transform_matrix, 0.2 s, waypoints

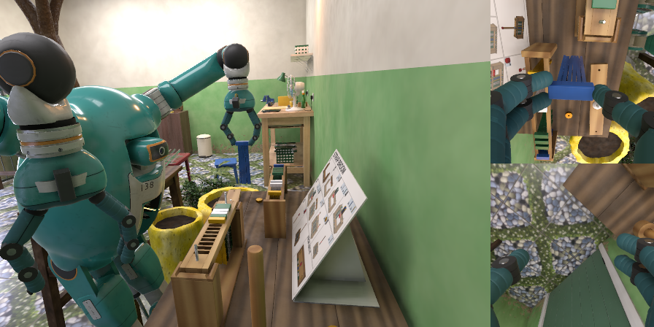R 311 -462 293, 0 0 -100, 68 74 0, 84, tips 0 -51 145, 12 50 147, -12 50 147. L 399 98 334, 2 0 -100, -100 -5 -2, 37, tips 0 27 145, 12 -27 147, -12 -28 147. Base. Camera 589 -726 504, -21 94 -28, 98 20 -6
right matrix: -0.737 0.676 -0.004 0.311 0.676 0.737 -0.001 -0.462 0.003 -0.003 -1.000 0.293; gripper: 0.084; thumb: 0.000 -0.051 0.145; index: 0.012 0.050 0.147; middle: -0.012 0.050 0.147
left matrix: 0.048 -0.999 0.015 0.399 -0.999 -0.047 0.004 0.098 -0.003 -0.016 -1.000 0.334; gripper: 0.037; thumb: 0.000 0.027 0.145; index: 0.012 -0.027 0.147; middle: -0.012 -0.028 0.147
base: 0.000 0.000 0.000

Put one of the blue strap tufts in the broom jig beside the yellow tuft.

right matrix: -0.738 0.675 -0.004 0.310 0.675 0.738 0.000 -0.462 0.003 -0.002 -1.000 0.294; index: 0.012 0.050 0.146; middle: -0.012 0.051 0.146
left matrix: 0.049 -0.999 0.016 0.389 -0.999 -0.048 0.003 0.046 -0.002 -0.016 -1.000 0.335; gripper: 0.023; thumb: 0.000 0.017 0.142; index: 0.012 -0.019 0.145; middle: -0.012 -0.018 0.145
